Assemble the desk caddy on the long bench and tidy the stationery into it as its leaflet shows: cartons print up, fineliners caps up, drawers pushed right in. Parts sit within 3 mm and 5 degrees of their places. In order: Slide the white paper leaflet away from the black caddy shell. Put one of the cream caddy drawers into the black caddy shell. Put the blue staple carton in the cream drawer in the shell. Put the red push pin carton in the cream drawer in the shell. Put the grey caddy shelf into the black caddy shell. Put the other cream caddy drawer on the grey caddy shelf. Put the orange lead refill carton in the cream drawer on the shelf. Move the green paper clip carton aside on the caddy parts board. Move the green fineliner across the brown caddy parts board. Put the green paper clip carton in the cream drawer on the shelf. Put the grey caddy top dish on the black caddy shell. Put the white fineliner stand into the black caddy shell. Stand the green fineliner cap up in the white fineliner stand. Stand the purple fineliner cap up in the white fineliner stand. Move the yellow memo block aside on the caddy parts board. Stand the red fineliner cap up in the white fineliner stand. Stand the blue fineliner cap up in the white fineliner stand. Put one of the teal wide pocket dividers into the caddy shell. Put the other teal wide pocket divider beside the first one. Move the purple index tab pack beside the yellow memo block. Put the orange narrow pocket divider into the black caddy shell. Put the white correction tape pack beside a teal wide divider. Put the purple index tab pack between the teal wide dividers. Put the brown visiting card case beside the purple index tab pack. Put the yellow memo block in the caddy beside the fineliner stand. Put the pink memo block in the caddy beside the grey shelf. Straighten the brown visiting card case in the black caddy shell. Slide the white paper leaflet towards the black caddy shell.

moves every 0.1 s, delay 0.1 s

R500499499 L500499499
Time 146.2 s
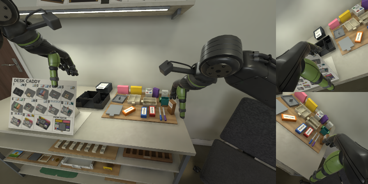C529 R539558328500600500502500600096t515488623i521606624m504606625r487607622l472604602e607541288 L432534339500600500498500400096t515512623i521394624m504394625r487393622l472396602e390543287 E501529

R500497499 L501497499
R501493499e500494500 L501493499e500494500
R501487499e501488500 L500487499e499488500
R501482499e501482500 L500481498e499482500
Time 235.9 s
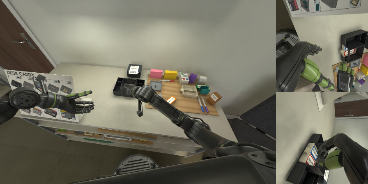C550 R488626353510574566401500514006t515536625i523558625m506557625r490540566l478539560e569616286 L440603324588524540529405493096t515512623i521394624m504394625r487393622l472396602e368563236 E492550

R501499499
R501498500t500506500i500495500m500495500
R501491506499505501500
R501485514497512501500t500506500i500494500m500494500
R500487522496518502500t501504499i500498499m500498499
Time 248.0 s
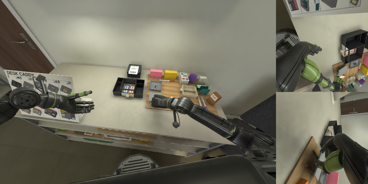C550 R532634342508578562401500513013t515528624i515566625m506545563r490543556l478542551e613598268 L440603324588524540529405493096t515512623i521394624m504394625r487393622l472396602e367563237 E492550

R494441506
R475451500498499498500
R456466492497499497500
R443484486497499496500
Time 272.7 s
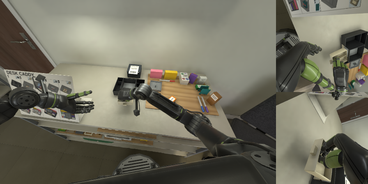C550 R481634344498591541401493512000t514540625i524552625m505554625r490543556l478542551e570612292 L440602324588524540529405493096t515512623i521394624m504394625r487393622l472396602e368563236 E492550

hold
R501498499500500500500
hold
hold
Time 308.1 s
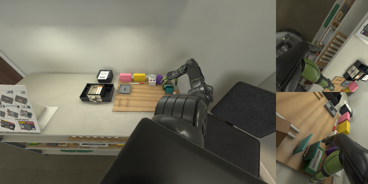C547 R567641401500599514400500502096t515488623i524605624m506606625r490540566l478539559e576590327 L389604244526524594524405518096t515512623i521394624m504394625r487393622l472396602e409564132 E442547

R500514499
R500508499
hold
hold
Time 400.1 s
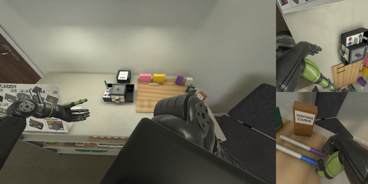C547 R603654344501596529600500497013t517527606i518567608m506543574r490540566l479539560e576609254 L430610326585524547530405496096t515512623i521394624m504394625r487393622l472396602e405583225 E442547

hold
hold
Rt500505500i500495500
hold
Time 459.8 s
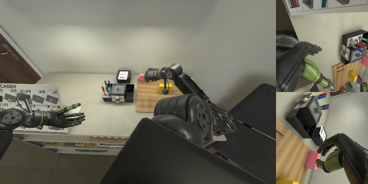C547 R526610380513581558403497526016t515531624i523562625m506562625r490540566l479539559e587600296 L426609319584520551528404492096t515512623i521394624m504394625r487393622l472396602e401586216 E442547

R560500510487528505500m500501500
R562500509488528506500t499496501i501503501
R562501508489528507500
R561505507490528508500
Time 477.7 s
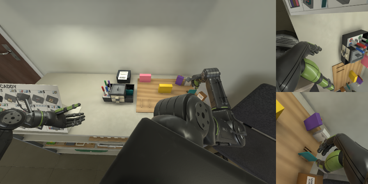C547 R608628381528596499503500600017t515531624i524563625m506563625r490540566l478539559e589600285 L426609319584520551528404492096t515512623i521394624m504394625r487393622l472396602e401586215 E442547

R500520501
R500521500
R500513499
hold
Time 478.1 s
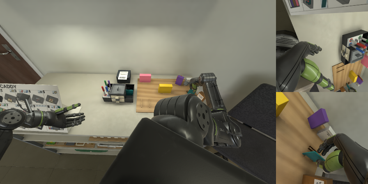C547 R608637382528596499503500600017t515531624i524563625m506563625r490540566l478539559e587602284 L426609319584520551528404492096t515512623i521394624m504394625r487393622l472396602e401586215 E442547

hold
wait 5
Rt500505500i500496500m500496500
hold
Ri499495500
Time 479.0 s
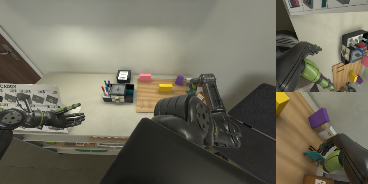C547 R608637382528596499503500600016t515532624i524562625m506562625r490540566l478539559e586603284 L426609319584520551528404492096t515512623i521394624m504394625r487393622l472396602e401586215 E442547

Rt500504500i499495500m500496500
Rt500504500i500495500m500496500
Rt500504500i500495500m500496500
Rt500504500i500495500m500496500
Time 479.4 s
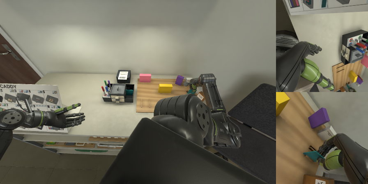C547 R608637382528596499503500600004t515538624i524556625m506557625r490540566l478539559e586603284 L426609319584520551528404492096t515512623i521394624m504394625r487393622l472396602e401586215 E442547

Rt500499500i499500500m500496500
Rt500502499i500498499m500500499
Rt501511496i499495498m500498498r500500499l500501499
Rt502519493i498491497m499495497r500500497l501500497
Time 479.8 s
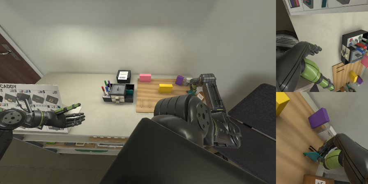C547 R608637382528596499503500600002t515537625i524554626m506554625r490540566l478539559e586603284 L426609319584520551528404492096t515512623i521394624m504394625r487393622l472396602e401586215 E442547

Rt503522491i497489496m499491496l501501497
R500493499r500500497
R501483499i498489495r500500497l501500498
R500475499l500500498
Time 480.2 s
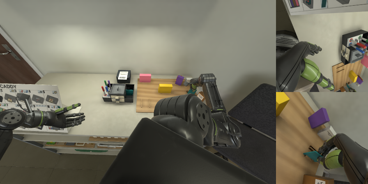C547 R608637382528596499503500600000t515540624i523554626m506554624r490540563l479540556e587603284 L426609319584520551528404492096t515512623i521394624m504394625r487393622l472396602e401586215 E442547

R499472499r500500497l500500498
R499477500
Rr500500497l500501498
R500497499
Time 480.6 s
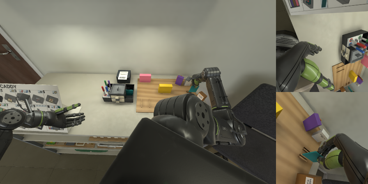C547 R608626382528596499503500600000t515540624i524553625m506554625r491540560l479540554e589599286 L426609319584520551528404492096t515512623i521394624m504394625r487393622l472396602e401586215 E442547

hold
Rr499501498l500501498
R495498499499497501500
R487496499497492503500
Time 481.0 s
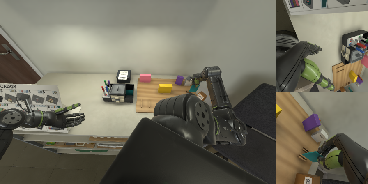C547 R608626382528596499502500600000t515540624i524553625m506554625r490541557l478541552e589599286 L426609319584520551528404492096t515512623i521394624m504394625r487393622l472396602e401586215 E442547

R478493499495485505500r500502499
R471492499493479507500
R467492499492475509500e498498519
R465489501492472510500e495499526
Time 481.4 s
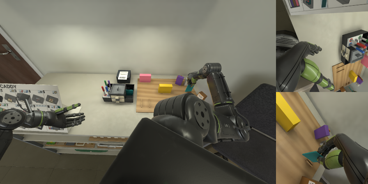C547 R597624382520598497476508597000t515540624i524553625m506554625r490543556l478541551e591596288 L426609319584520551528404492096t515512623i521394624m504394625r487393622l472396602e401586215 E442547

R463489502492471510500
R461490501492472510500
R460490499494472511500
R459490497497472512500
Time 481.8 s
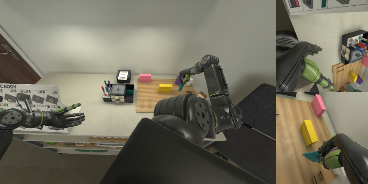C547 R580620382507599491436512576000t515540624i524553625m506554625r490543556l478541551e590593298 L426609319584520551528404492096t515512623i521394624m504394625r487393622l472396602e401586215 E442547

R458491495499471512500
R458493494500472513500e494497519
R456495495500473514500e492498519
R453495496502473514500
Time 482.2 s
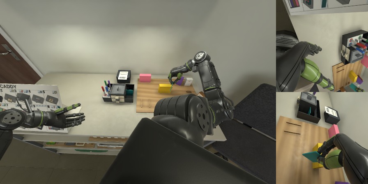C547 R561617381493599490409498542000t515540624i524553625m506554625r490543556l478541551e588592307 L426609319584520551528404492096t515512623i521394624m504394625r487393622l472396602e401586215 E442547

R448493497505473515500
R444491496507475516500
R442490496509476516500
R441490497512475514500
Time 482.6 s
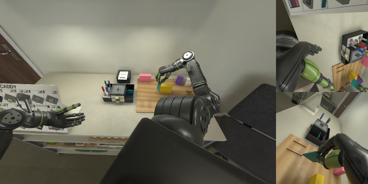C547 R537614380474596492403474501000t515540624i524553625m506554625r490543556l478541551e581595315 L426609318584520551528404492096t515512623i521394624m504394625r487393622l472396602e401586215 E442547

R442490496514475511500
R446489494514475508500
R453490493514474505500e484490525
R460491493514473503500
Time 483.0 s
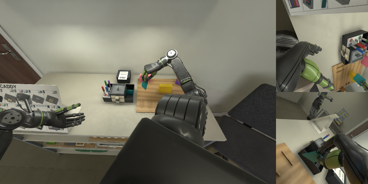C547 R512610378463593498416465459000t515540624i524553625m506554625r490543556l478541551e572596325 L426609318584520551528404492096t515512623i521394624m504394625r487393622l472396602e401586215 E442547

R464493493514472501500m500490495
R468494493513472499500
R472497493512472498500e484473526
R477501493511471498500e484469525
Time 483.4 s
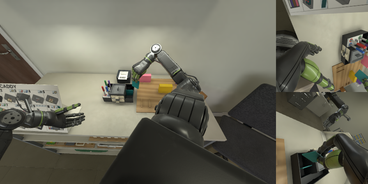C547 R497607376463593500443478421000t515540624i524553625m508554625r490543556l478541551e565588336 L426609318584520551528404492096t515512623i521394624m504394625r487393622l472396602e401586215 E442547

R483503494509473497500e482471522
R487504495507475496500e479477519
R491510495506478498500e482487513
R495521495505483500500e486501506
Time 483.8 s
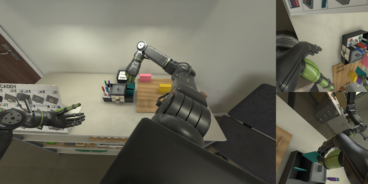C547 R489610374468595498479491403000t515540624i524553625m508554625r490543556l478541551e557576346 L426609318584520551528404492096t515512623i521394624m504394625r487393622l472396602e402586215 E442547

R497528496503490502500
R498528498501496503500
R500521499501499503500
hold
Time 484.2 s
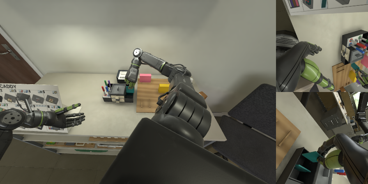C547 R488621374465594497492494400000t515540624i524553625m508554625r490543556l478541551e554578347 L426609318584520551528404492096t515512623i521394624m504394625r487393622l472396602e401586215 E442547

R501500498
hold
hold
hold
R497502498500501501500
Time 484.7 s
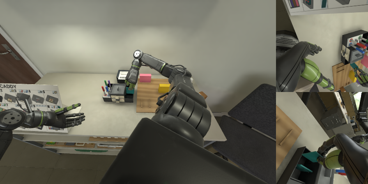C547 R488623374465594498492495400000t515540624i524553625m508554625r490543556l478541551e554579347 L426609318584520551528404492096t515512623i521394624m504394625r487393622l472396602e401586215 E442547

R493505498499501502500
R495504498499500502500
hold
R500500498
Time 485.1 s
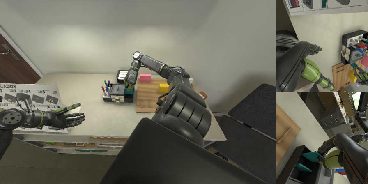C547 R486625373463593497492493401000t515540624i524553625m508554625r490543556l478541551e553581346 L426609318584520551528404492096t515512623i521394624m504394625r487393622l472396602e402586215 E442547

R500501497
hold
hold
hold
R500499499500500501500
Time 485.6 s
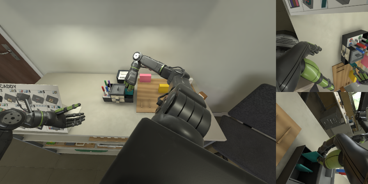C547 R486625373462593497492494401000t515540624i524553625m508554625r490543556l478541551e553581346 L426609318584520551528404492096t515512623i521394624m504394625r487393622l472396602e401586215 E442547

R500500499500500502500
R500500498t503520492i497490496m498489494
hold
R500500498
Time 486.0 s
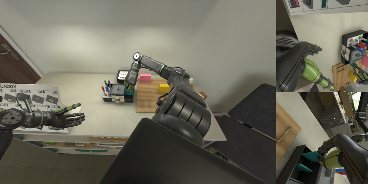C547 R486626373461592497492493401000t515540624i524553625m508554625r490543556l478541551e553582346 L426609318584520551528404492096t515512623i521394624m504394625r487393622l472396602e401586215 E442547

R500502498
R500504498500500499500
R500504498
R500502498500500499500
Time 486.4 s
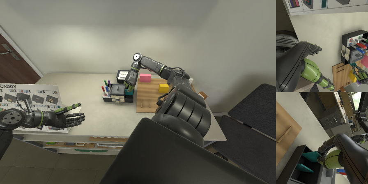C547 R486627373462592497492493401000t515540624i524553625m508554625r490543556l478541551e553582346 L426609318584520551528404492096t515512623i521394624m504394625r487393622l472396602e401586215 E442547

hold
hold
hold
R499505500499500499500
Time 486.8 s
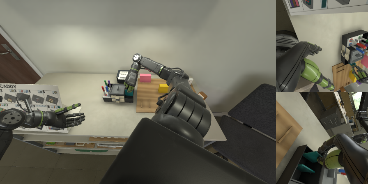C547 R486628373463593497492493401000t515540624i524553625m508554625r490543556l478541551e552583346 L426609318584520551528404492096t515512623i521394624m504394625r487393622l472396602e401586215 E442547

R498512501498500498500
R498514500498500499500
R499514499
R499513498
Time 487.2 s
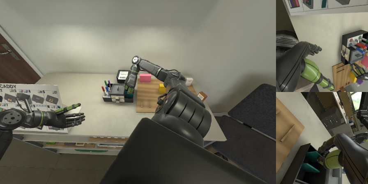C547 R485633374464593494491491401000t515540624i524553625m508554625r490543556l478541551e549585346 L426609318584520551528404492096t515512623i521394624m504394625r487393622l472396602e402586215 E442547

R499512498
R499507499
hold
hold
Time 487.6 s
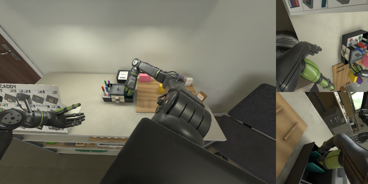C547 R485637374464593495491491401000t516540624i524553625m508554625r490543556l478541551e547587346 L426609319584520551528404492096t515512623i521394624m504394625r487393622l472396602e401586215 E442547

hold
Rt503515494i498493497m498491495
Rt501505498i499498499m499497498
Rt500499500i500501500m500501500
Rt500497500i500503500m500503500
Rt500495500i500504500m501504500
R500499498
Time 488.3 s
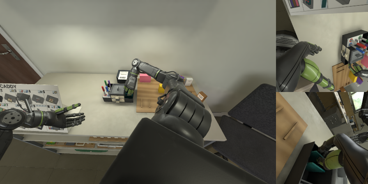C547 R485638374464593494491491401003t516538624i524555625m508556625r490543556l478541551e547587346 L426609319584520551528404492096t515512623i521394624m504394625r487393622l472396602e401586215 E442547

Rt500498500i500503500m500503500r500499502l500499501
Rt500499500i500502500m499501500r500499504l500499503
R501497498m498501500l500499503
R501489499r500499506l501499506
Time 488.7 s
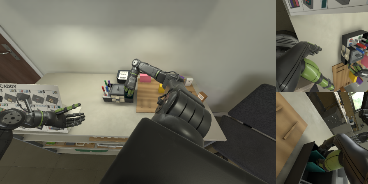C547 R485638374464593494491491401010t516535624i524559625m508560625r490542559l478540553e547587345 L426609318584520551528404492096t515512623i521394624m504394625r487393622l472396602e401586215 E442547

R501481499l500500504
R501477498r500500503l500500503
R500478497r500500502l500500502
R499486497r500500502
